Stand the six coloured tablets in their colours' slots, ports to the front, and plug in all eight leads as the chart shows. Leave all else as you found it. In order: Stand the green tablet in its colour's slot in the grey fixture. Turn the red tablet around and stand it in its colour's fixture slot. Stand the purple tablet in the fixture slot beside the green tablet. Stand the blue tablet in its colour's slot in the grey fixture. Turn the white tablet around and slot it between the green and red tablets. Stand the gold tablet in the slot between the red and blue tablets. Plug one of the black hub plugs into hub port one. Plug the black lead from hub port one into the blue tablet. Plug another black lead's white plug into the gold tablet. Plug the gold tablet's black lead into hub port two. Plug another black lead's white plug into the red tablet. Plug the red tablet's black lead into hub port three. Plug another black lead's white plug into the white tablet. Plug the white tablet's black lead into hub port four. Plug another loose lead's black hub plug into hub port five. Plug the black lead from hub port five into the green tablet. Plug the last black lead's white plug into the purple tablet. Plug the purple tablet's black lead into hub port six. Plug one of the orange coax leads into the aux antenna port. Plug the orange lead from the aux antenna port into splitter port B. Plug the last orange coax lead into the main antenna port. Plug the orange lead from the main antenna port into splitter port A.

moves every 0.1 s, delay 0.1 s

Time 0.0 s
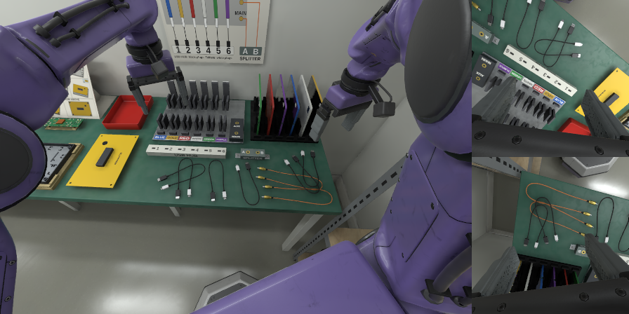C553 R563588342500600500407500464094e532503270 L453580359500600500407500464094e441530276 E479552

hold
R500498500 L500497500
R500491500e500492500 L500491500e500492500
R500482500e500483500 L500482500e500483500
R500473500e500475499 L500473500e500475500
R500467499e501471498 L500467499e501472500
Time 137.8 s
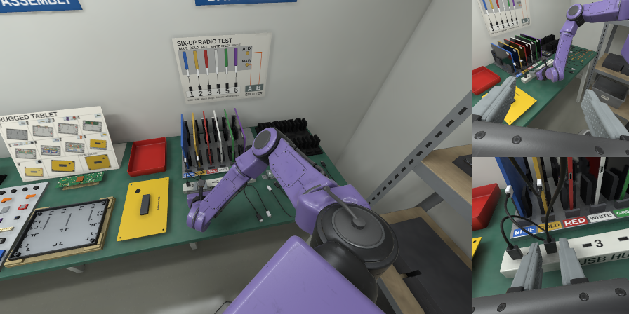C547 R463669372485539591599499517027e526589345 L406585259562529573572517432094e402590144 E458547

R524488464487499496500e527486508
R537495472476498492500e545474511
R549502482466497489500e562465510
R557506487459497488503e575461505
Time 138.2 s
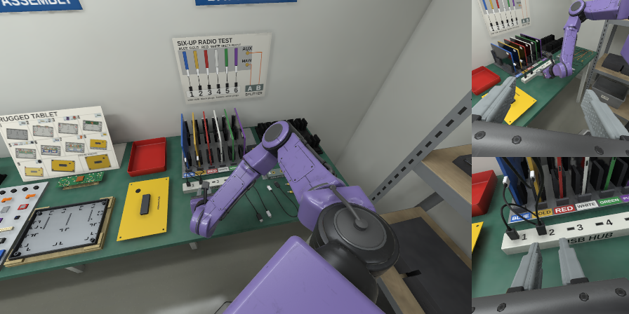C547 R471666362486553583598498519027e533585348 L406585259562529573572517432094e402590144 E458547

R560507489456496487500e584466497
R561506487454496488493
R561506486453496488500
R560505486453496488500
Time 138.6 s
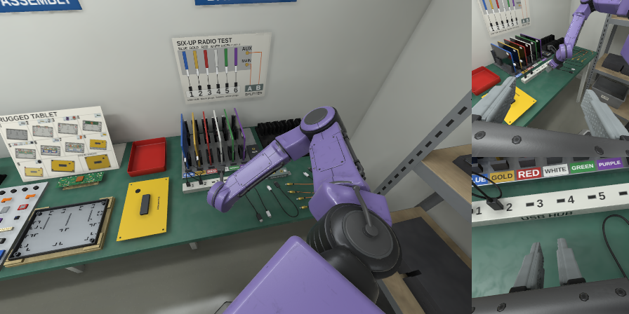C547 R489668358494586551597493524022e556574348 L406585259562529573572517433094e402590144 E458547

R560504486453496489500
R560502485453496489500
R560500485453496489500
R560498485453496488500
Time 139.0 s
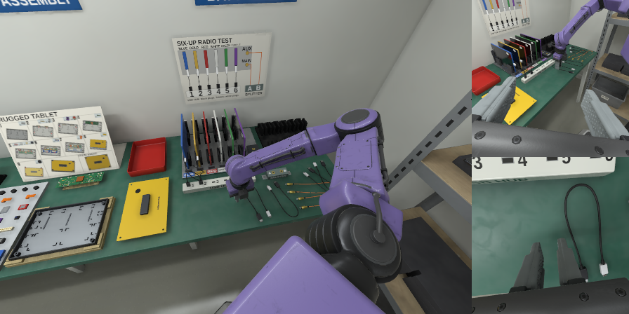C547 R508669354505600505595494531022e575571342 L406585259562529573572517433094e402590144 E458547

R556496486456496489500
R551495488460497490500
R543494491467497492500e493503505
R534494493474498493500e491503504
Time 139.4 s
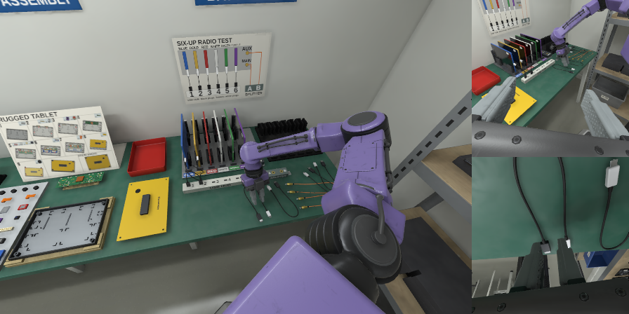C547 R527668349518589458593499537022e578572340 L406585259562529573572517433094e402590144 E458547

R521495496483499496500e493503503
R511497498e495502502
Re498501500
hold
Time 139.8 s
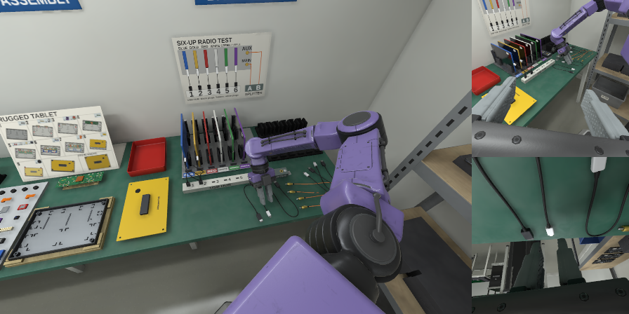C547 R532667348521582446592501538022e577572341 L406584259562529573572517433094e402590144 E458547

hold
hold
R502507495500499499500
R504515490501499499500
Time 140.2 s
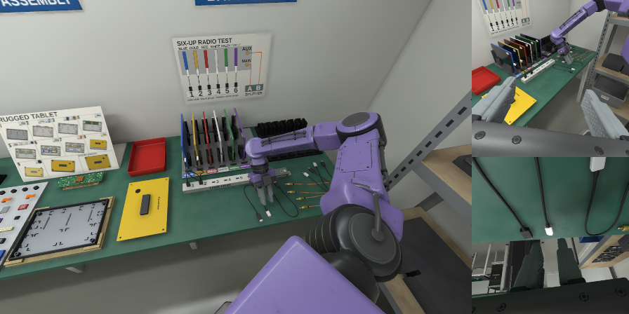C547 R532667348521581446592501538022e577573341 L406585259562529573572517433094e402590144 E458547

R505522485
R506524483501499499500
R506523484
R506521485
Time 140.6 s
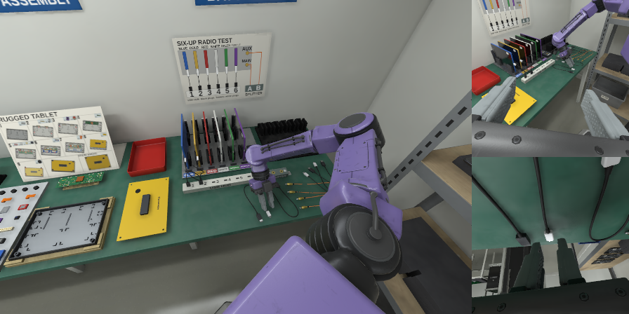C547 R533674344523581447592500539022e576574341 L406585259562529573572517433094e402590144 E458547

R504516489
R503512492
hold
hold
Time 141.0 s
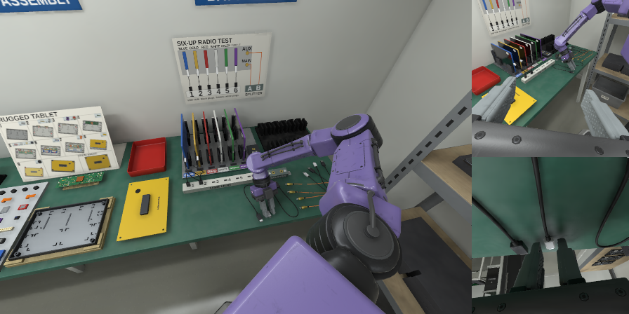C547 R535679341523581447592499540022e575575342 L406585259562529573572517433094e402590144 E458547

hold
R500502499500500500478
hold
hold
hold
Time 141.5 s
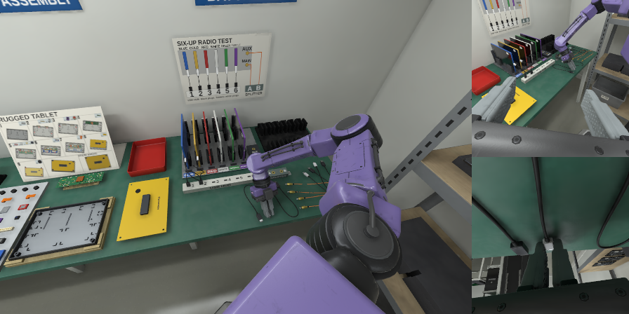C547 R535679341523581447592500539012e575575342 L406585259562529573572517433094e402590144 E458547

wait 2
R501494500
R501485500500501500500
R499470499497504499500
R496458495493508498500
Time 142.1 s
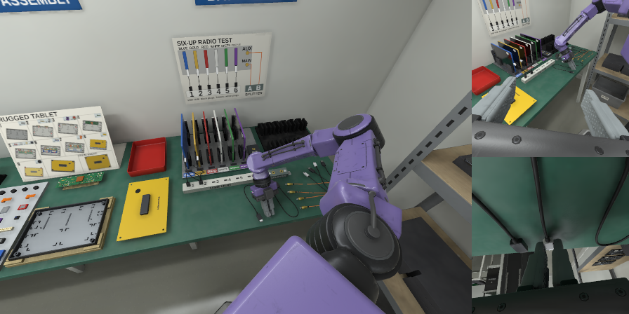C547 R535675340523581446592500539012e578575340 L406585259562529573572517432094e402590143 E458547

R492451490486514495500
R487449485480520493500
R484449484475524492500
R481450484473526492500e499497502
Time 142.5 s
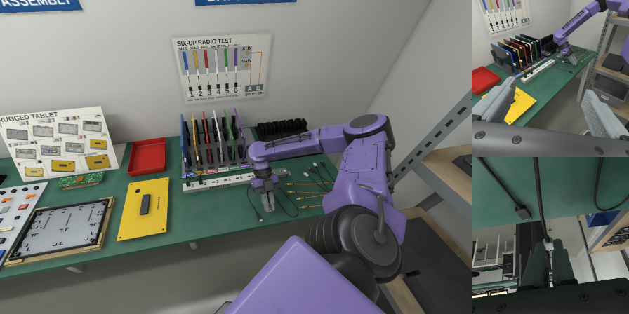C547 R532661337516570431598499522012e580572339 L406585259562529573572517433094e402590144 E458547

R479453488472527492500e497499502
R478457491472527492500
R477462497472528492500
R476467501472528492500
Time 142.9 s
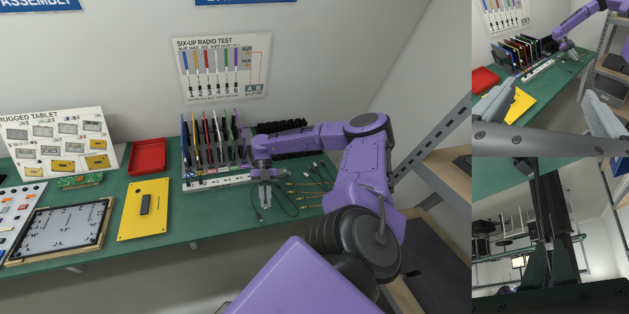C547 R526648334501550413600494497012e580572339 L406585259562529573572517433094e402590144 E458547

R475473507473528491500
R474478511473528491500
R473483514473528491500
R472487516473528492500
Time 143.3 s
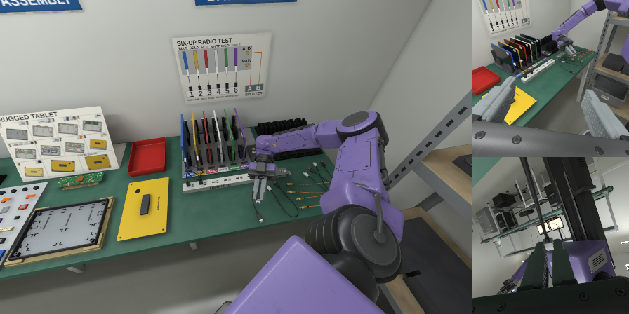C547 R519640335477525406594481472012e577572341 L406585259562529573572517433094e402590144 E458547

R472490518473528492500
R472492520473528492500
R472492523473529492500
R472493524473529492500
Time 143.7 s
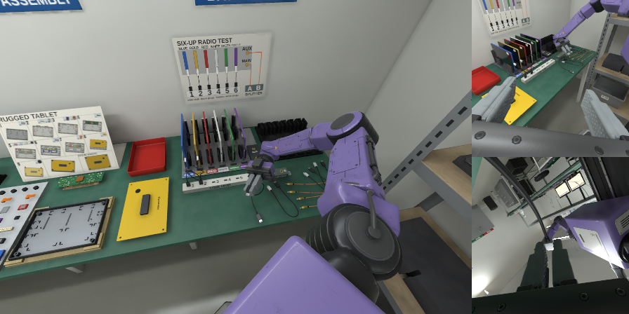C547 R510637341452502413581462455012e573575343 L406585259562529573572517433094e402590144 E458547

R473493525473529492500
R474494525473528492500
R474496526473528491500
R475498527473528491500
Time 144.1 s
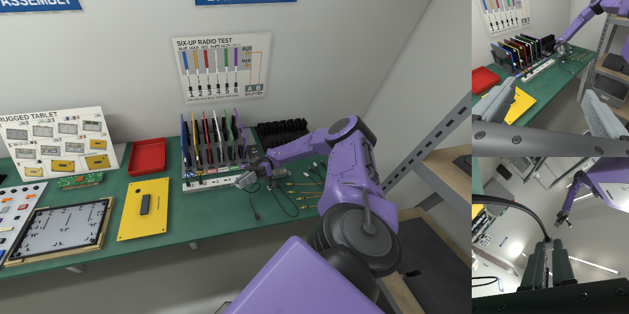C547 R501635349425483436559439447012e573578342 L406585259562529573572517433094e402590144 E458547

R474500529473528491500
R475502531473529491500
R475506534473529491500
R475511537473528491500
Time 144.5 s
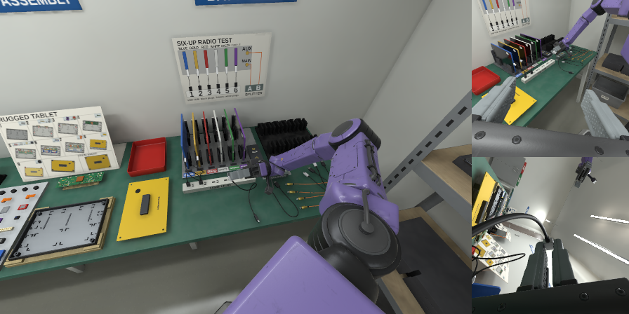C547 R494635357410477463540422451012e575579341 L406585259562529573572517433094e402590144 E458547

R475519541474528491500
R474527545474528491500
R473534549473529491500
R473538551473528491500
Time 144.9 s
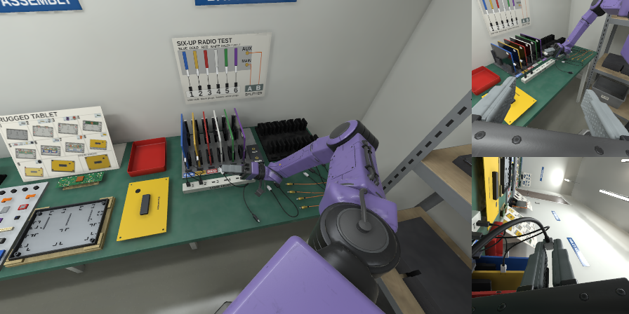C547 R486640370402480496520408466012e574580342 L406585259562529573572517433094e402590144 E458547

R475540552474527491500
R477540551476525492500
R479535546480522493500
R480528541484517494500
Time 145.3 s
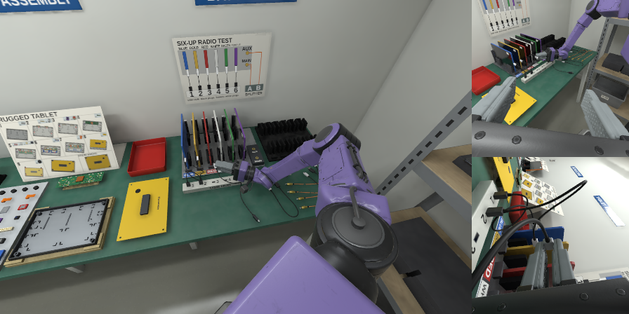C547 R479652386404491527506401489012e567584344 L406585259562529573572517433094e402590144 E458547

R482518534490511496500
R484510527494506497500
R489504517
R494501509499502499500
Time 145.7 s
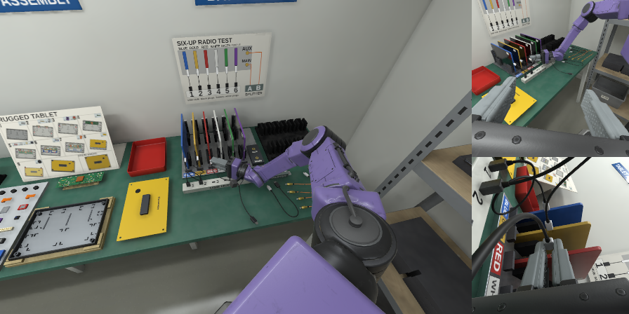C547 R473658396408498539502400500012e560588346 L406585259562529573572517433094e402590144 E458547

hold
hold
hold
hold
R500500501
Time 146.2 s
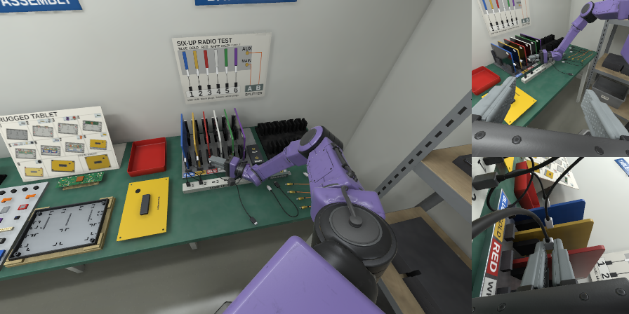C547 R472658397409499540501400500012e558588346 L406585259562529573572517433094e402590144 E458547

R500500503500501500500
R501499505500502501500
R501498506500503501500
R501498507
R500498507
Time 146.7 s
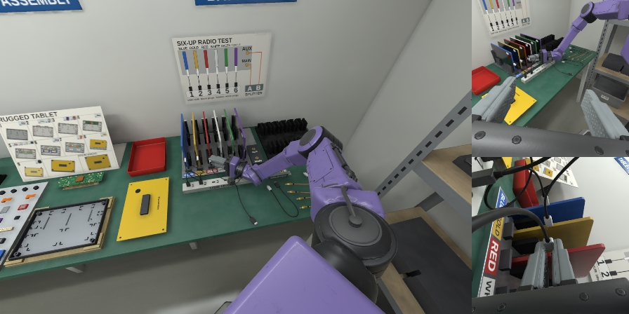C547 R472658399409499542502400500012e558588346 L406585259562529573572517433094e402590144 E458547

R499499507
R498499507
R498500507
R499500507
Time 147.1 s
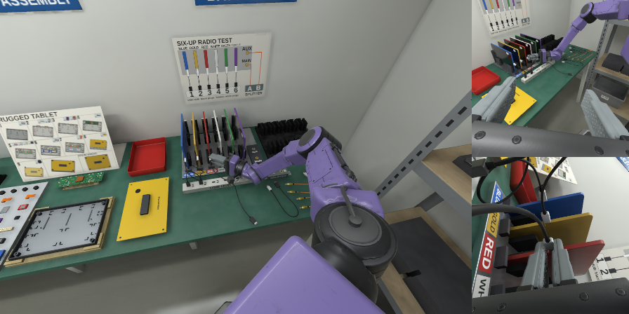C547 R472657401410498543502400500012e557589346 L406585259562529573572517433094e402590144 E458547

R499501508
R499500508
R498500510
R498500512
